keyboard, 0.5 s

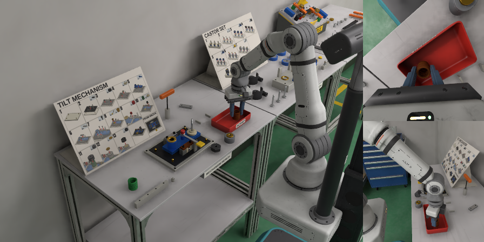R 249 1045 1577, -1 100 0, -95 0 -30, 35. Camera 1081, 0 57 82, 100 0 0

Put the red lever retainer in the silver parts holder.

> r1 z13
